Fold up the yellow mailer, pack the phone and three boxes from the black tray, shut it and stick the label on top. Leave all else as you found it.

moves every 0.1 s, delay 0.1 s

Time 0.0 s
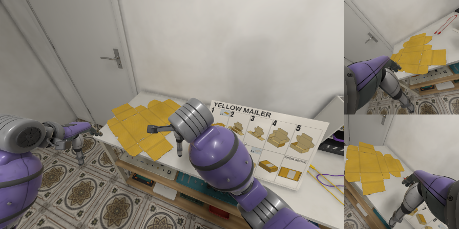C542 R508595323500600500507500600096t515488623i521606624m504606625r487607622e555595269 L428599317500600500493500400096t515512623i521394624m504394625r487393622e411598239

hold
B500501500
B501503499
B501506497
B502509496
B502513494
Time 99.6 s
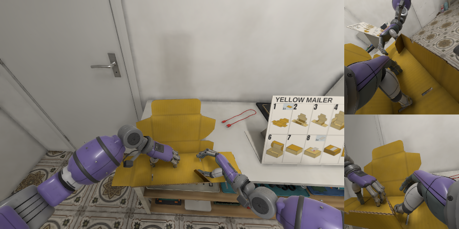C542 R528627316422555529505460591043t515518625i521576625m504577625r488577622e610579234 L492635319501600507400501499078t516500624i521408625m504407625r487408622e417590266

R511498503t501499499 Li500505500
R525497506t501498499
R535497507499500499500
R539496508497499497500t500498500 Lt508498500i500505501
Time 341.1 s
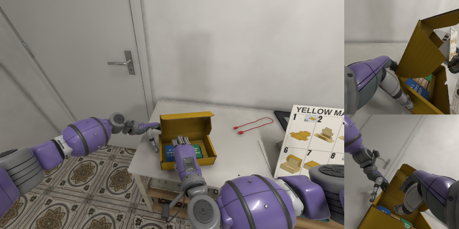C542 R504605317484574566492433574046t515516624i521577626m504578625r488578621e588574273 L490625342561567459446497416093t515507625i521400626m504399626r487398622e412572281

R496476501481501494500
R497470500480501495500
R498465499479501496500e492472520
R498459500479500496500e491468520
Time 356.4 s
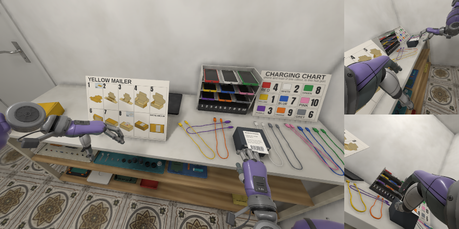C542 R563613313513557581509418556031t515524625i521570625m504570625r488570621e616568237 L443600316525596487419513442093t515507625i521400626m504399626r487398622e377542247

B496478500
B496480500
B496481499
B496482499
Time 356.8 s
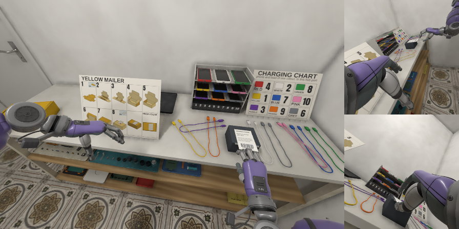C542 R563613313513557581509418557031t515524625i521570625m504570625r488570621e616568237 L443600316525596487419513442093t515507625i521400626m504399626r487398622e377542247

B497484500
B497486500
B497487500
B498488500
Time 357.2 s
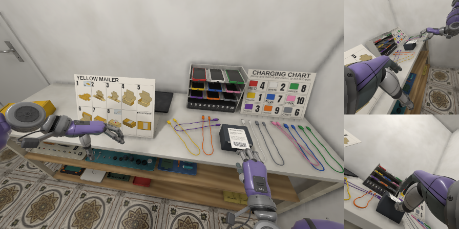C542 R563613312513557581509418557031t515524625i521570625m504570625r488570621e616568237 L443600316525596486419513442093t515507625i521400626m504399626r487398622e377542247

B498489500
B498491500
B499493500
B499495500
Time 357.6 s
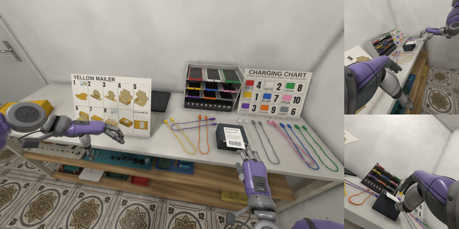C542 R563613313513557581509418556031t515524625i521570625m504570625r488570621e616568237 L443600316525596487419513442093t515507625i521400626m504399626r487398622e377542247

B499496500
hold
hold
hold
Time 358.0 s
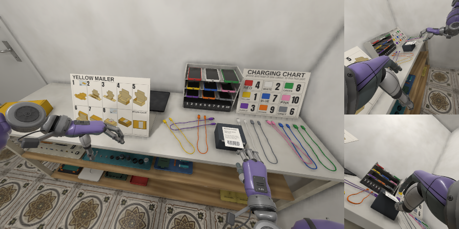C542 R563613313513557581509418556031t515524625i521570625m504570625r488570621e616568237 L443600316525596487419513442093t515507625i521400626m504399626r487398622e377542247

R502506510503500499500 Lt500498500m500502500r500502500
R505512519506500499500 Lt500493500i500504500m500507500r500507500
R506514523506500499500 Lt500489500i500508500m500511500r500511500
R506512523506499499500 Lt500490500i500507499m500511500r500511500
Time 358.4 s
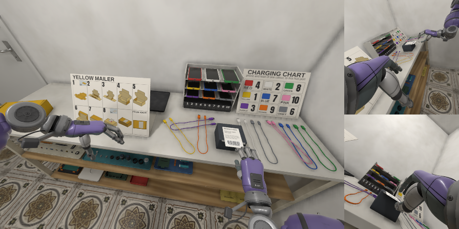C542 R564617319514551585508414551031t515524625i521570625m504570625r488570621e613572240 L443600316525596487419513442080t515500625i521405627m504405626r487405622e377542247

R505509521505499500500 Lt500490499m500511499r500511500
R504506519503500500500 Lt500490500i500505499m500512500r500511500
R503503517 Lt500489500i500510500m500512500r500511500
R502501516 Lt500489500i500511500m500512500r500512500
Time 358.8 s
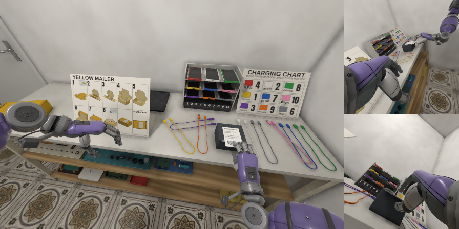C542 R566619328513547587507412547031t515524625i521570625m504570625r488570621e610575243 L443600316525596487419513442056t515488625i521413626m504420626r487419622e377542247

R502500515e497499510 Lt500490500i500511500m500512500r500512500
R502500513500500500500 Lt500491500i500511500m500512500r500513500
R502500508 Lt500491500i500512500m500511500r500508500
Lt500490500i500513500m500506500r500506499
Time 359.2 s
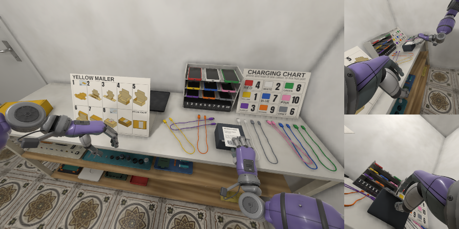C542 R567619333513547587507412546031t515524625i521570625m504570625r488570621e609574246 L443600316525596486419513442030t515476625i521428626m504435626r487434622e377542247

R500500500 Lt500496499i500504499m500502499r500504499
Lt501482495i500511497m500506498r500503500
Rt500504500i500498500m500497500r500497500 Lt500497500i500504500m500501500
Rt500506500i500496500m500495500r500495500 Lt501490497i500507498m500503499
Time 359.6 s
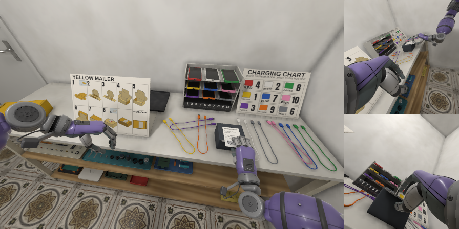C542 R567619333513547587507412546030t515524625i521570625m504570625r488570621e609574246 L443600316525596487419513442007t516462622i521439624m504441624r487438622e377542247

R500500500m500495500 Lt499506502i500497501m500497501
Rt500505500i500496500m500495500r500495500 Li500499501
Rt500505500i500496500m500495500r500495500 Lm500498501
Rt500505500i500496500m500495500r500495500
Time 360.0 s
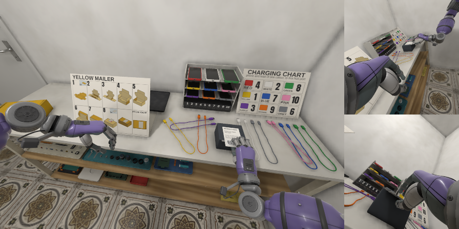C542 R567619333513547587507412546017t515531625i521565625m504563625r488563622e609574246 L443600316525596487419513442014t515467624i521438626m504438625r487438622e377542247

Rt500505500i500496500m500495500r500495500
Rt500505500i500496500m500495500r500495500
Ri500496500
Ri500496500
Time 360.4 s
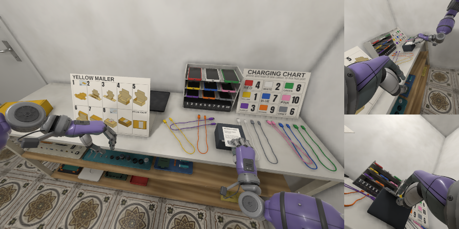C542 R567619333513547587507412546006t515537625i521560625m504557626r488557622e609574246 L443600316525596487419513442015t515468624i521439626m504438625r487438622e377542247

Rt500502499i500499500
Rt499500500i500497500
hold
Ri500498500
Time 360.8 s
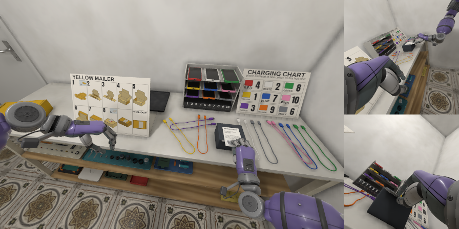C542 R567619333513547587507412546004t515538624i521557625m504556625r488556622e609574246 L443600316525596487419513442015t515468624i521439626m504438625r487438622e377542247

hold
R500499500
R500493499
R500486498
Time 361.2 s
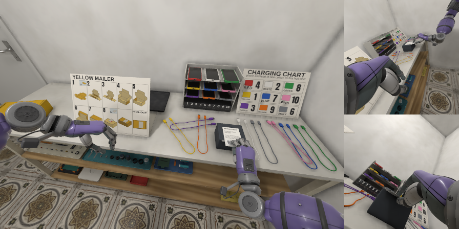C542 R567618333513547587507412547004t515538625i521556625m504556625r488556622e610574246 L443600316525596487419513442015t515468624i521439626m504438625r487438622e377542247

R500482497
R500481496
R499478494
R499475493
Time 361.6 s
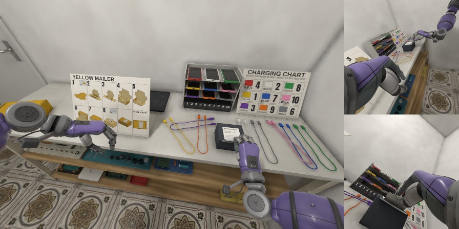C542 R567610331513547587507412547004t515538625i521556625m504556625r488556622e613570244 L443600316525596487419513442015t515468624i521439626m504438625r487438622e377542247

R499472493
R498472492e509485495
R497474490e508486496
R493476490
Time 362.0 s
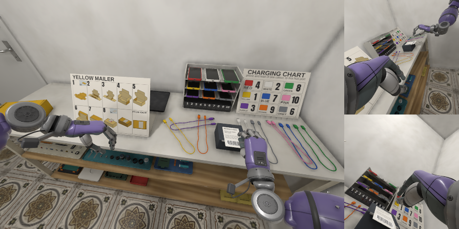C542 R566598328513547587507412547003t515538625i521556625m504556625r488556622e617564241 L443600316525596487419513442015t515468624i521439626m504438625r487438622e377542247

R484483489500498500500
R474491490501497500500
R468496489501497500500
R464498488500497500500
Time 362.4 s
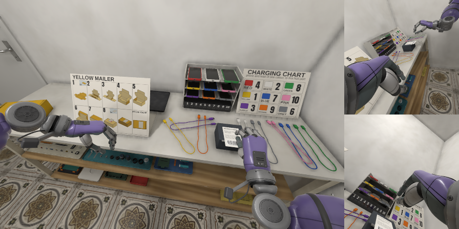C542 R556593323510547588506412546003t515538625i521556625m504556625r488556622e615566242 L443600316525596487419513442015t515468624i521439626m504438625r487438622e377542247

R463500487500496500500e485517513
R463500487500496500500
R464500488500497500500
R464500487500497500500
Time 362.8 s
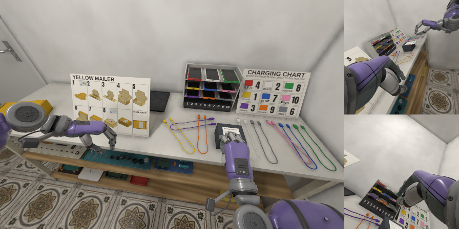C542 R540593317506547588503412547003t515538625i521556625m504556625r488556622e608575248 L443600316525596487419513442015t515468624i521439626m504438625r487438622e377542247

R465499486500496500500e480519511
R467499487500496500500e481516511
R479499493
R493500498
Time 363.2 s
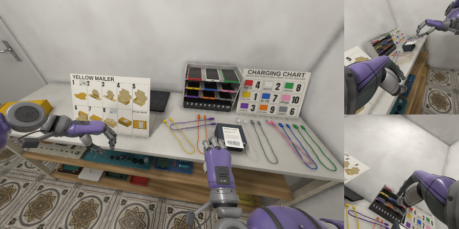C542 R527592312502547588501412547003t515538625i521556625m504556625r488556622e601582251 L443600316525596487419513442015t515468624i521439626m504438625r487438622e377542247

hold
hold
R519512503500501500500t500495500i500505500m500505500r500505500
R537525507500503500500t500489500i500511500m500510500r500510500
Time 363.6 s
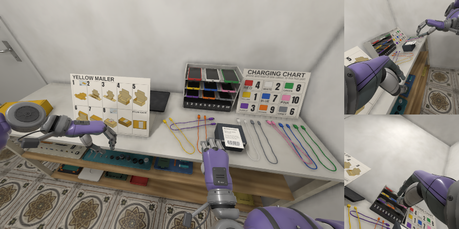C542 R530594313503547588501412547005t515537625i521557625m504557625r488557622e603581250 L443600316525596487419513442015t515468624i521439626m504438625r487438622e377542247

R545530508500505500500t500487500i500513500m500513500r500510500
R545529507500505500500r500509500e516486487
R544529506500505500500e514487489
R543527507500504500500r500503500e511490490
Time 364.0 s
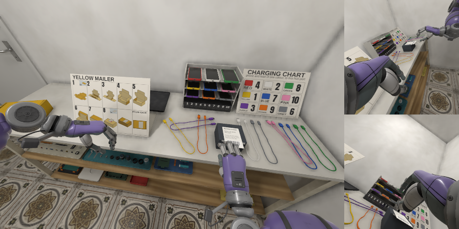C542 R549607316509546588504411546030t515525625i521569625m504570625r488569622e610575244 L443600316525596487419513442015t515468624i521439626m504438625r487438622e377542247

R541528509499504500500e507494492
R536526513499504500500e503497497
R525521520e498501504
R512514524
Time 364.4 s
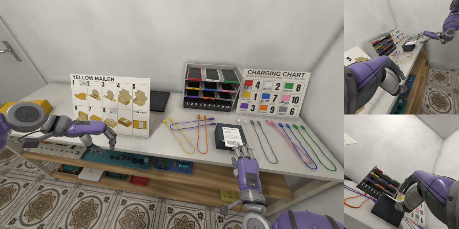C542 R564618322513547587507412546031t515524625i521570625m504570625r488570622e611574242 L443600316525596487419513442015t515468624i521439626m504438625r487438622e377542247

R505507523500501500500
R503504520
R503501519
R502499517
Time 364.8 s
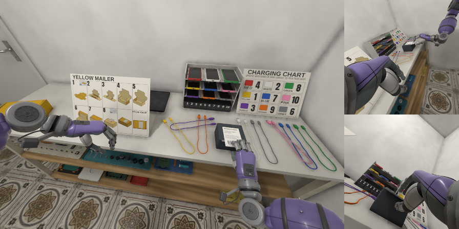C542 R566620331513547587507412546031t515524625i521570625m504570625r488570622e609575246 L443600316525596487419513442015t515468624i521439626m504438625r487438622e377542247

R501499511
hold
hold
hold
Rt500507500i500495500m500495500r500495500
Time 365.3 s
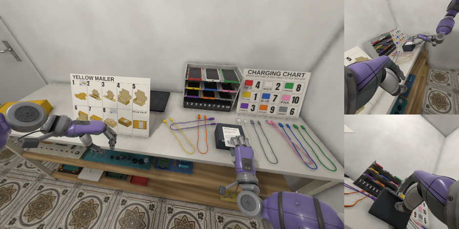C542 R566620334513547587507412546031t515524625i521570625m504570625r488570622e608575247 L443600316525596487419513442015t515468624i521439626m504438625r487438622e377542247

hold
Ri500495500m500495500r500495500
Rt500505500i500495500m500494500r500495500
Rt500505500i500495500m500495500r500495500
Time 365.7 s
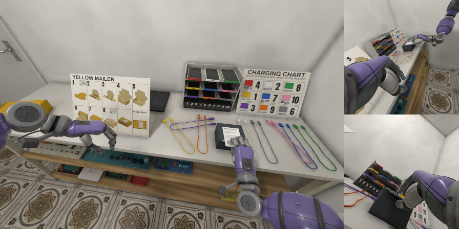C542 R566620334513547587507412546019t515531625i521564625m504565626r488565622e608575247 L443600316525596487419513442015t515468624i521439626m504438625r487438622e377542247

Rt500505500i500495500m500494500r500495500
Rt500506500i500495500m500494500r500495500
Rt500505500i500495500m500494500r500495500
Rt500505500i500495500m500494500r500495500
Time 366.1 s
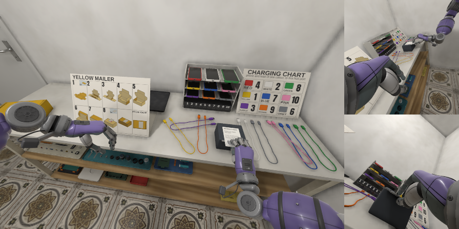C542 R566620334513547587507412546004t515538625i521557626m504557626r488558622e608575247 L443600316525596487419513442015t515468624i521439626m504438625r487438622e377542247

Rt500505500i500495500m500499500r500495500
Rt500503499i500497500m500498499r500494500
Rt501509497i500496498m501496498r500495500
Rt502515494i499493496m501494497r500498499
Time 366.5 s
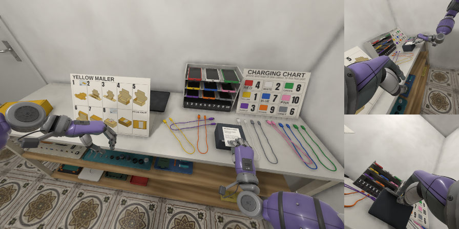C542 R566619334513547587507412546001t515539625i521555626m504556626r487553623e608575247 L443600316525596487419513442015t515468624i521439626m504438625r487438622e377542247

Rt502519493i499490496m501493497r501496498
Rt502517493r501495498
R500499500t502515494m500493497r501496498
R500494499
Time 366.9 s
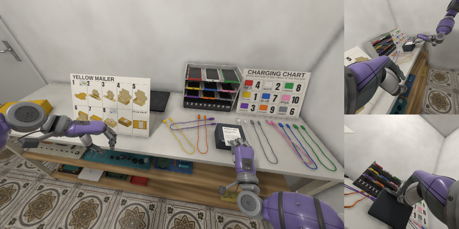C542 R566619334514546588507411546000t515542624i521554625m504555626r488553622e609575247 L443600316525596487419513442015t515468624i521439626m504438625r487438622e377542247

R500489498i499491496r500495498
R500486497r500497498
R500484496e507490499
R499483496
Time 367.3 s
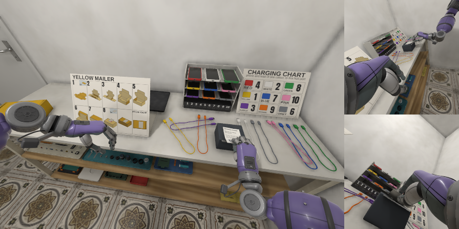C542 R566613333513547587507412546000t515543624i520554625m504553625r488550620e611572246 L443600316525596487419513442015t515468624i521439626m504438625r487438622e377542247

R499482496
R500480495t501513495m500496498r500501501
R500479494
R499479493
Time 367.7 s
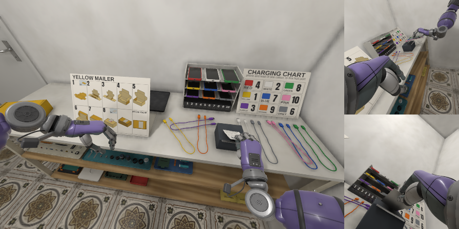C542 R566605330513547587507412546000t515543624i520554625m504553625r488550621e614567244 L443600316525596487419513442015t515468624i521439626m504438625r487438622e377542247

R499479494
R499477494
R499482495
R499492498
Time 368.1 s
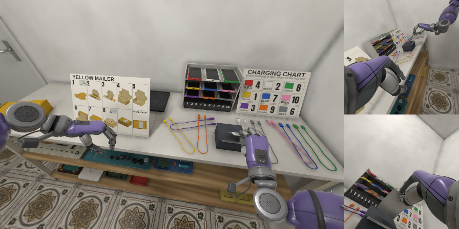C542 R566596328513547587507412547000t515543624i520554625m504553625r488551621e617563241 L443600316525596487419513442015t515468624i521439626m504438625r487438622e377542247

hold
hold
hold
R484495494500498500500e497501506
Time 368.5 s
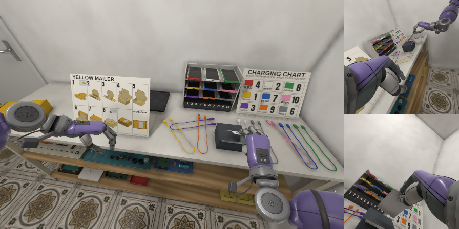C542 R565596328513547587507412546000t515543624i520554625m504553625r488551621e617563241 L443600316525596487419513442015t515468624i521439626m504438625r487438622e377542247

R467490488500496500500
R460487486500495500500
R460488485500495500500
R460488486500495500500
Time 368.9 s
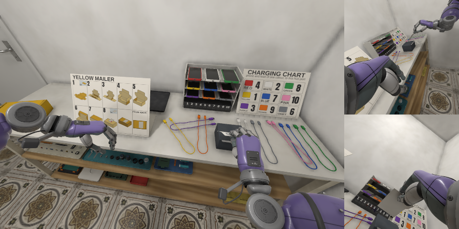C542 R552592323508547588504412547000t515543624i520554625m504553625r488551621e615566244 L443601316525596486419513442015t515468624i521439626m504438625r487438622e377542247

R460490489500496500500t500513495i500490496e484516516
R458493491500496500500e479519520
R456496491500496500500e474522520
R455497491500496500500e470524519
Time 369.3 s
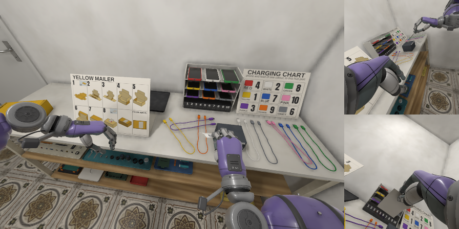C542 R531588317503547588501412547000t515543624i521554625m504553625r488551621e604576253 L443601316525596486419513442015t515468624i521439626m504438625r487438622e377542247

R457497492500497500500e468523518
R457497493500497500500e466522517
R458496493500496500500e466519515
R458496493500496500500e465517514
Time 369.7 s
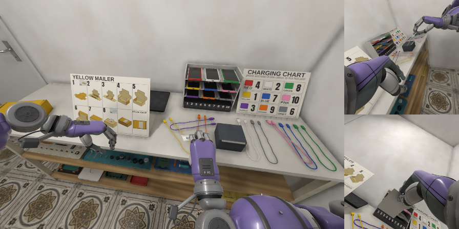C542 R513586314498547588499412547000t515543624i521554625m504554625r488551621e590585260 L443600316525596487419513442015t515468624i521439626m504438625r487438622e377542247

R460497493500497500500e465515512
R474498496500498500500
hold
hold
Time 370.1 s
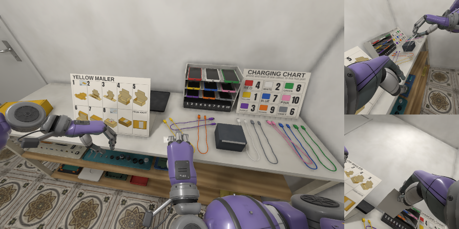C542 R502585312496547588497412547000t515543624i521554625m504554625r488551621e580590263 L443600316525596487419513442015t515468624i521439626m504438625r487438622e377542247

hold
hold
hold
B500502500
B501505500
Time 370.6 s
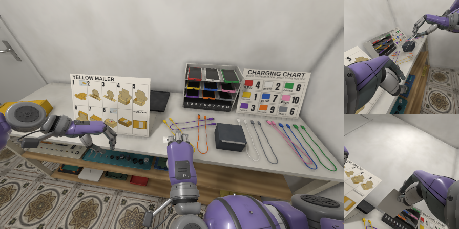C542 R502585312496547588497412547000t515543624i521554625m504554625r488551621e580590263 L443600316525596487419513442015t515468624i521439626m504438625r487438622e377542247

B502507500
Rt499512495m501495497r500499500 B502508500
R500501500 B502509500
B502511500
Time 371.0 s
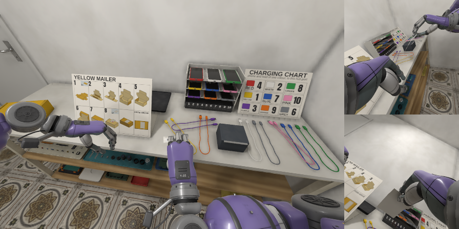C542 R502585312496547588497412547000t515543624i521554625m504553625r488550621e580590263 L443600316525596486419513442015t515468624i521439626m504438625r487438622e377542247

B503513500
R499500500 B503515500
B504517500
B504518500
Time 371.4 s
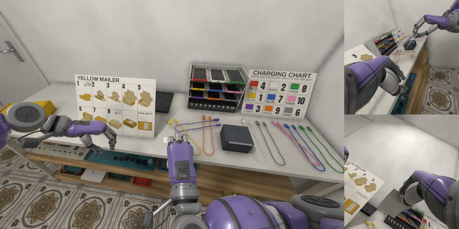C542 R502585312496547588497412547000t515543624i521554625m504554625r488550621e579590263 L443600316525596487419513442015t515468624i521439626m504438625r487438622e376542247

B504520500
B504522500
B505523500
B505524500
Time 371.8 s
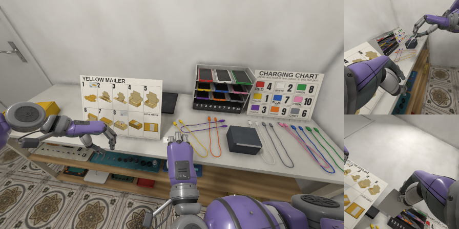C542 R502585312496547588497412547000t515543624i521554625m504554625r488550621e579590263 L443600316525596487419513442015t515468624i521439626m504438625r487438622e376542247

B505525500
B506528500
B506529500
B507530500
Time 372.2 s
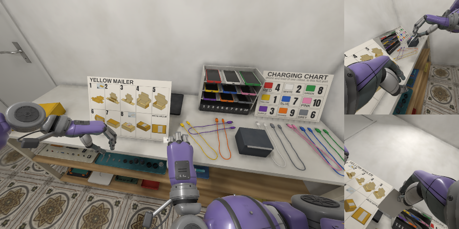C542 R502585312496547588497412547000t515543624i521554625m504554625r488550621e578590263 L443600316525596487419513442015t515468624i521439626m504438625r487438622e375542247

B507531500
B507532500
B507533499
B507535499
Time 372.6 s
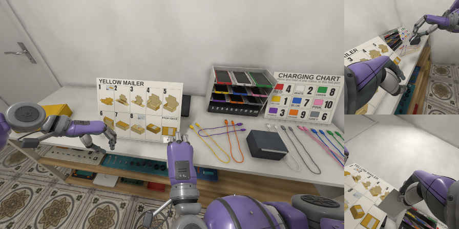C542 R502585312496547588497412547000t515543624i521554625m504554625r488550621e578590263 L443600316525596487419513442015t515468624i521439626m504438625r487438622e375542247

B507536500
B508536500
B508537500
B508538500
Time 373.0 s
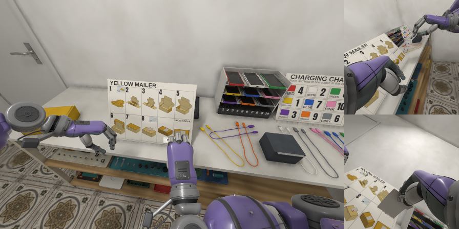C542 R502585312496547588497412547000t515543624i521554625m504554625r488550621e578590264 L443600316525596487419513442015t515468624i521439626m504438625r487438622e375542248

B508538500
B509540500
B509540500
B508539500
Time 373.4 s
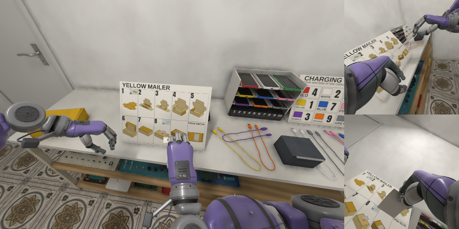C542 R502585312496547588497412547000t515543624i521554625m504554625r488550621e578590264 L443600316525596487419513442015t515468624i521439626m504438625r487438622e375542247

B508540500
B509541500
B509541500
B509542500
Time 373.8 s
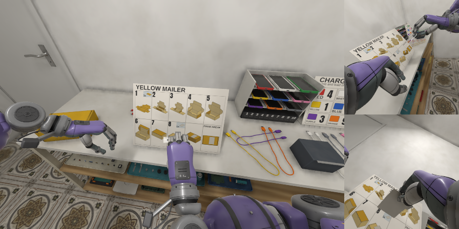C542 R502585312496547588497412547000t515543624i521554625m504554625r488550621e578590264 L443600316525596487419513442015t515468624i521439626m504438625r487438622e375542248

B509542500
B509542500
B509541500
B509541500
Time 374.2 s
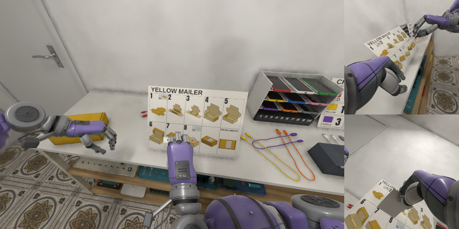C542 R502585312496547588497412547000t515543624i521554625m504554625r488550621e578590264 L443600316525596487419513442015t515468624i521439626m504438625r487438622e375542247

B508541500
B508541500
B508539500
B509539499
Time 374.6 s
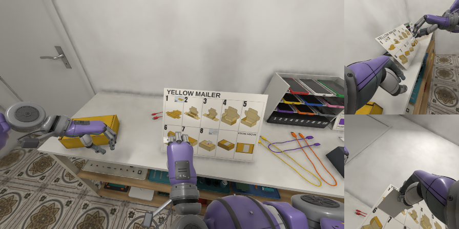C542 R502585312496547588497412547000t515543624i521554625m504554625r488550621e578590264 L443600316525596487419513442015t515468624i521439626m504438625r487438622e375542248

B509538499
B508539500
B508538500
B508536500
